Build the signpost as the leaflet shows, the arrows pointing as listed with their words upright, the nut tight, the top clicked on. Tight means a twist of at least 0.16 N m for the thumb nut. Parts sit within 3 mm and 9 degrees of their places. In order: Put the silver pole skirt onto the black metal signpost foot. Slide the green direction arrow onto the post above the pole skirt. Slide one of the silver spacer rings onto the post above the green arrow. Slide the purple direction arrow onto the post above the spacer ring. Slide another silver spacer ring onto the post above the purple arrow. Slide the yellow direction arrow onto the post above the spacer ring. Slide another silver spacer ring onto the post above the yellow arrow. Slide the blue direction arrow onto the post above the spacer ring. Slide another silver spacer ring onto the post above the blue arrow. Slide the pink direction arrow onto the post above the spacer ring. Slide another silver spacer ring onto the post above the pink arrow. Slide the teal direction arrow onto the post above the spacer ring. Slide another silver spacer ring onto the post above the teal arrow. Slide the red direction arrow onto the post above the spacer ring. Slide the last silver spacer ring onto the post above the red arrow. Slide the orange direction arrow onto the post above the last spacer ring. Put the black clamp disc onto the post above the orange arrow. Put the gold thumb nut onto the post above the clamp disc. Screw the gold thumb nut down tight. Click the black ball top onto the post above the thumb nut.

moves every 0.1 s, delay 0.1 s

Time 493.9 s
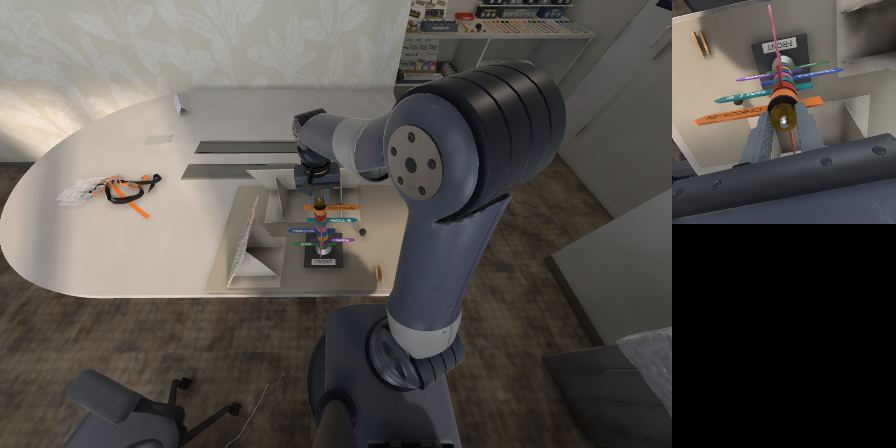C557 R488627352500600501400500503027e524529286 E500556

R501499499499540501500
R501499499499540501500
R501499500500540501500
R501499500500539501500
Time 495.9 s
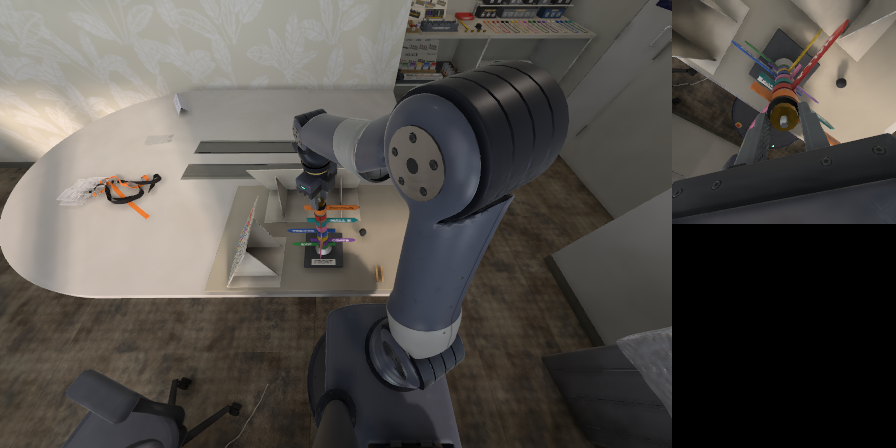C556 R490627352499600501558499582042e526528286 E500556

hold
hold
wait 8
R501499499500493500500
R501499499500481500500
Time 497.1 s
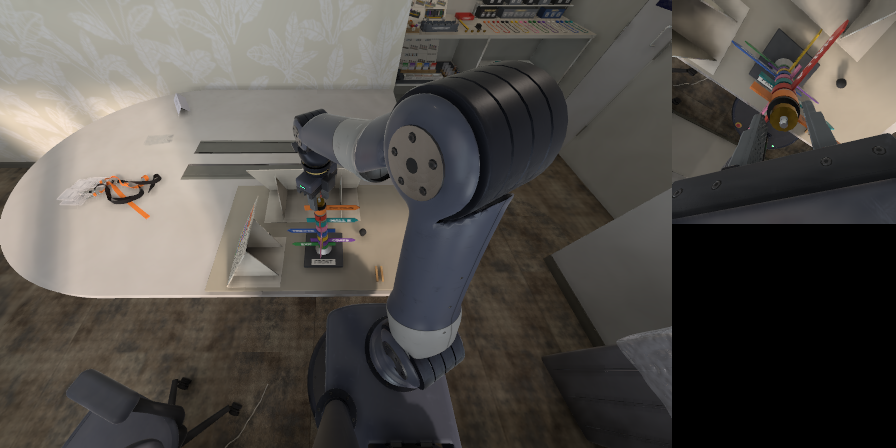C557 R488627352499600501556500583042e524528286 E500556

R501499499500472500500
R501500500500469500500
R501500500501469500500
R500500500501470500500
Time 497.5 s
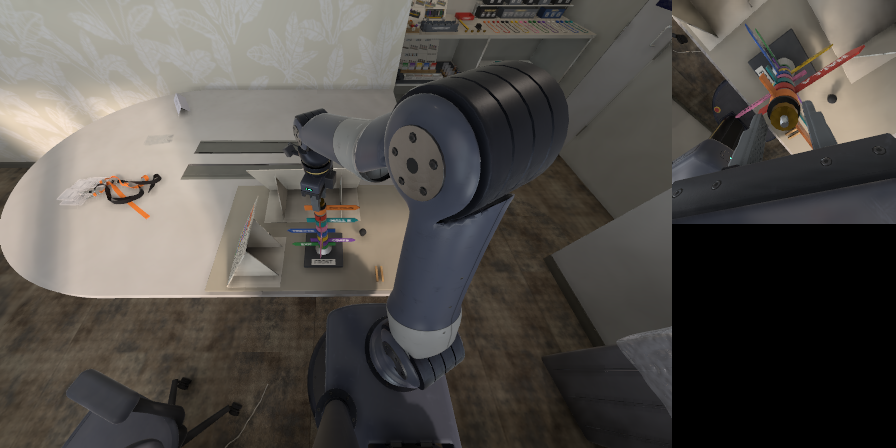C557 R488627352499600501519499598042e524528286 E500556

R500499499500469500500
R501499499500469500500
R502499500500470500500
R501500500500470500500
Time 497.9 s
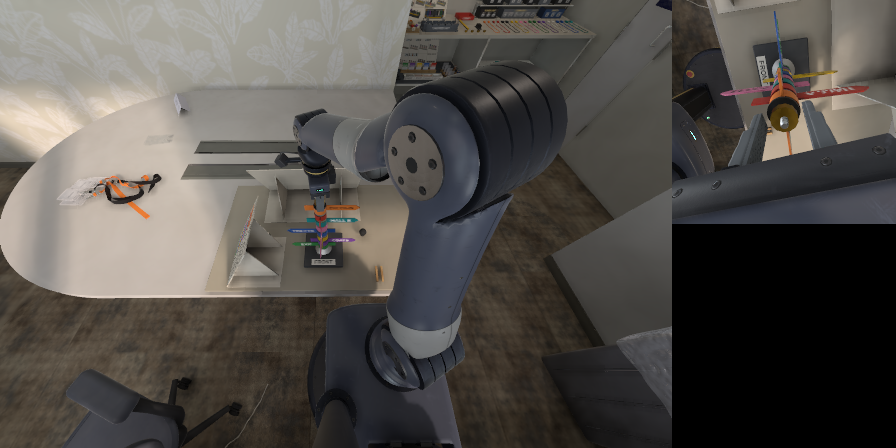C557 R488627352498600501473499596042e524528286 E500556

R501500500500469500500
R501499499501469500500
R501499499501470500500
R501499499500469499500
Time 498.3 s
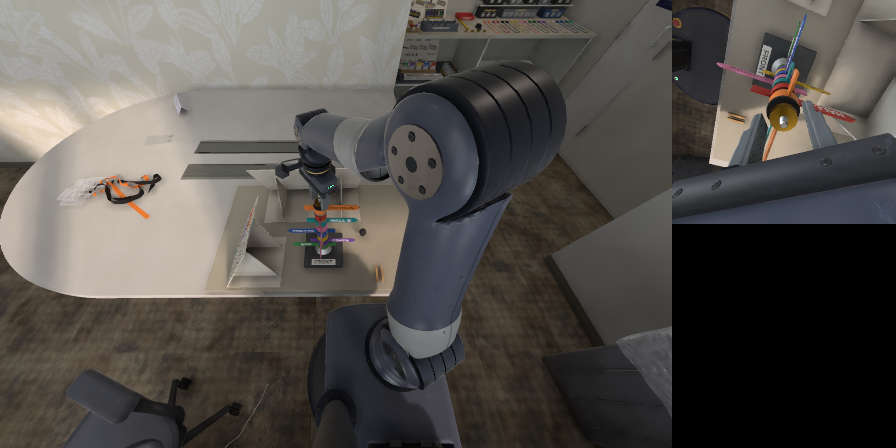C556 R490627352498600501433498574042e526528286 E500556

R501500500500469499500
R500500500500470500500
R500499499500469500500
R501499499501469500500
